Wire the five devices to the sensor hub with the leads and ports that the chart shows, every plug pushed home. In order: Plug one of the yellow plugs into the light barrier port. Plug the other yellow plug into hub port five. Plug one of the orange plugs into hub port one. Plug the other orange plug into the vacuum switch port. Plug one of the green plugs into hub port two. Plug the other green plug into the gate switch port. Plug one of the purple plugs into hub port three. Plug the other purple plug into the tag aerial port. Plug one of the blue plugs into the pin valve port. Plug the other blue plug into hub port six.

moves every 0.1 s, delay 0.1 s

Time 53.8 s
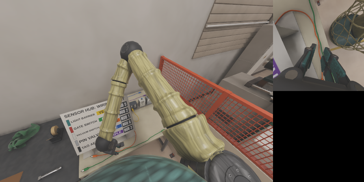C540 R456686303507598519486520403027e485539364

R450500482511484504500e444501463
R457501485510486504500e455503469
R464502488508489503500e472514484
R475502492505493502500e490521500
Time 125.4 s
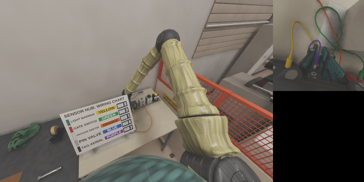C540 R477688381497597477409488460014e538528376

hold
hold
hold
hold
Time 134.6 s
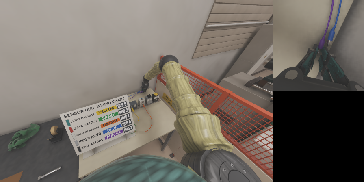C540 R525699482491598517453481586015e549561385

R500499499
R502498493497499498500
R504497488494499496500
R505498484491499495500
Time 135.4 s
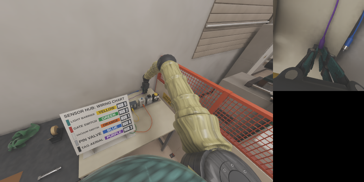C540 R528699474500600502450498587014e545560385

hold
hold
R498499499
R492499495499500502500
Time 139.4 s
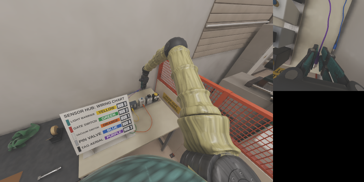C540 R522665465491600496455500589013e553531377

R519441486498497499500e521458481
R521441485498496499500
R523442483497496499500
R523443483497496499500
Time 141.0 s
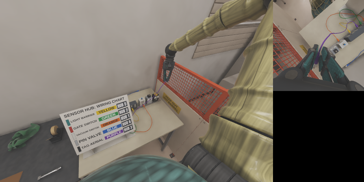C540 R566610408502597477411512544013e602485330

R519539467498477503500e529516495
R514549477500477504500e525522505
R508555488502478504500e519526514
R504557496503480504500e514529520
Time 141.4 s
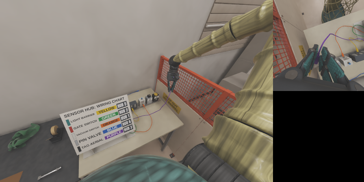C540 R573630397504597477401507512013e612494331

R501559499504481503500e511532523
R500559500505481503500e508533523
R500559501505481504500e505533524
R500559502505481504500e503535525
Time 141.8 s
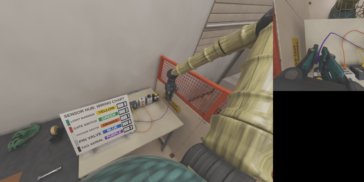C540 R573653397505598483401502487013e615504339

R497557509505483503500e498536527
R494556516505485502500e492538530
R488547528504489502500e486537532
R484536536503493501500e482534530
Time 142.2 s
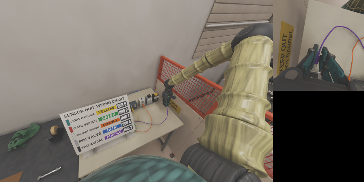C540 R571679404504599489407500462013e613524354

R484524537
R485516532
R488508524
R492505516
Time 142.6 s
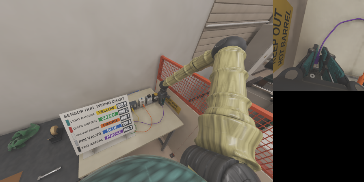C540 R566688417504599490409500459013e605534363

R496502508
hold
hold
hold
R498498501
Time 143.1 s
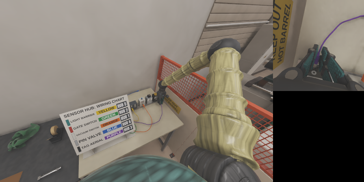C540 R565689419504600491409500460013e604535364

R496498503
R495498504
R496499504
R496499504
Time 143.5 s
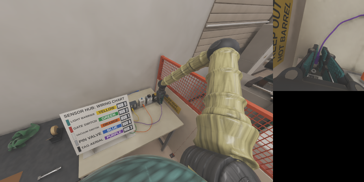C540 R564688421504600491409500460013e603535365

R497499504e502505501
R497499504e502504501
R497499504e500503501
R497499505e498503502
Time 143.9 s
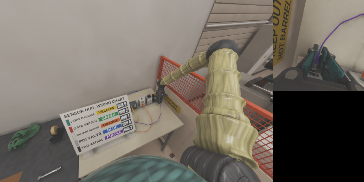C540 R562688423504599491409500460014e603537366

R497499506e498501501
R497499507e497501502
R496499508e497501502
R496499510501500501500e497501502
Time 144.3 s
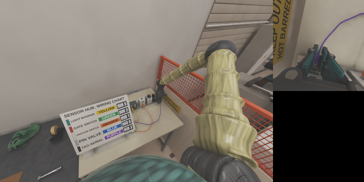C540 R562688424505599490409500459013e602538367

R495499511e496501502
R496499508e497501502
R499499500501500500500e501498499
hold
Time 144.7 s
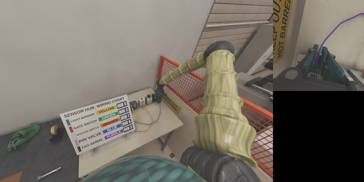C540 R561688425504599489409499459013e601538368

hold
hold
R498499501
hold
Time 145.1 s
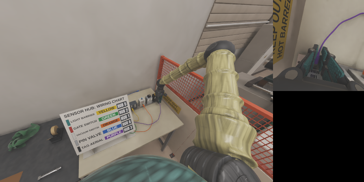C540 R562688425504599490409500460013e602538367

R499499501501500500513
hold
R499499500
R499499499
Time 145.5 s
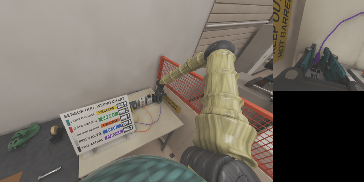C540 R562688425504599491409500460027e602538367

R500493498
R501484496501500500500
R500469496501502500500
R498454495501505500500e511471482
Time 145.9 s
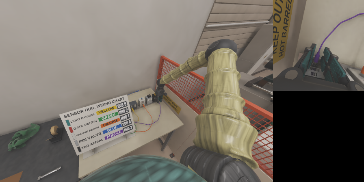C540 R562684424504600492408500460027e603532363

R492445497501509500500e510468480
R485444500500514501500
R473453506500519502500
R460470511501522502500
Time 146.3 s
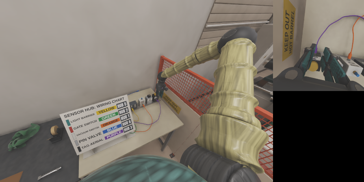C540 R557662424501600493403499475027e604519357

R450485515501523502500e465489512
R445495516501523503500e461496516
R445500516502523503500e458499517
R444502516502522503500
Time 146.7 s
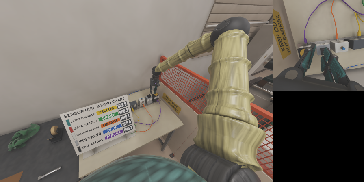C540 R537656430496600495400497509027e588516363

R444503516502522503503
R443503516503522503500
R445503516504522503500
R445503516504522503500e449502509
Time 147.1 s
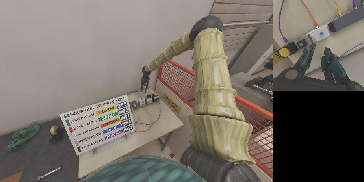C540 R513658438493600500409493541030e565515369

R445507516503522503500e447506509
R445512517503521502500e443509508
R446518516504519502500e442513507
R448525515504518502500e442520507
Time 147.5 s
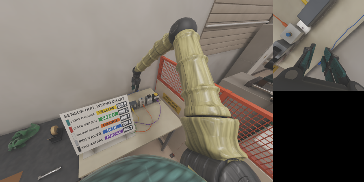C540 R490662445491599507426489567030e542519372

R452531513503516501500e445527507
R457537512503513501500e450534507
R463538510502510502500e458535506
R471534508502508501500e467531504
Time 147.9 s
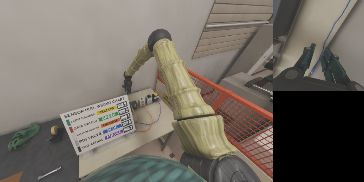C540 R471676451492599513443485581030e520533376

R479525506502506501500e476525503
R486518504502503501500
R492510502501502501500
R497504501
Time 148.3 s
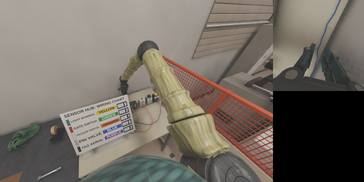C540 R462686453492599515449483584030e513541376

hold
hold
hold
hold
hold
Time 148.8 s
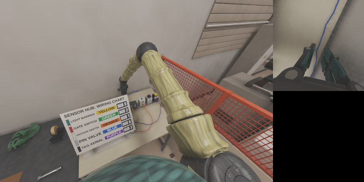C540 R462686454492599515450483585030e513542376

R500500500
hold
R500500500
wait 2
R499507501499502499494
R498515503499505499489
R498520503498506499500
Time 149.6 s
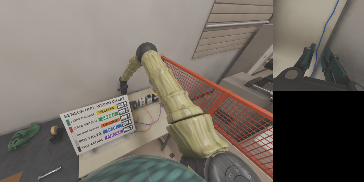C540 R462689454493599514452484586021e511545377

R497520504498505499500
R498519503
R499515502
R500510501
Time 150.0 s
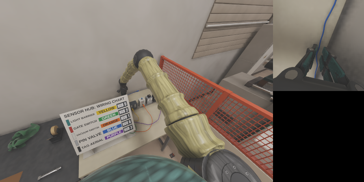C540 R461697456495599512457487589019e508553378

R500508500
R500504500
hold
hold
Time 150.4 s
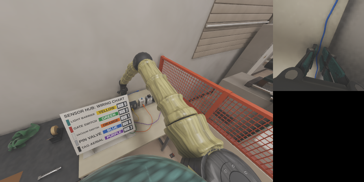C540 R461699456495599513456486589019e508555378

R500502500500501500481
hold
hold
R499500500
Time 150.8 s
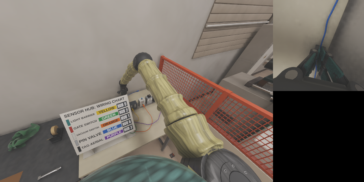C540 R461700456495599512457487589003e508555378

hold
hold
R500500500
hold
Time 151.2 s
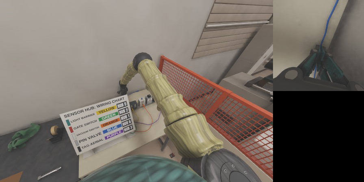C540 R461700456495599513457486589003e508555378

hold
R503496494500497499500
R506492487499495499500
R510486481498492498500
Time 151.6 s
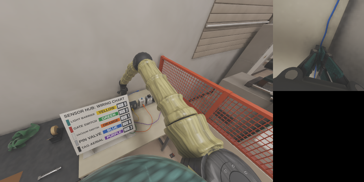C540 R462699454495599512455487588003e509552378

R513484476496490498500e516476499
R513483472496489498500e516475499
R510486470496489497500e513476497
R505490468496490497500
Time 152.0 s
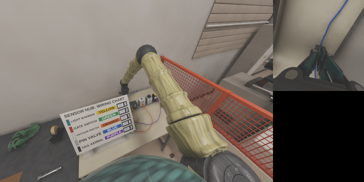C540 R467693444496600508442492581003e514541377

R500494467496490497500
R493502468497492497500
R487510471497494498500
R482515474498496498500
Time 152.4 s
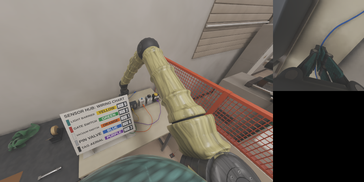C540 R466692430499600503432498573003e511537375

R480516477499497499500
R480513480499498499500
R480509484499498500500
R483505490e490506498
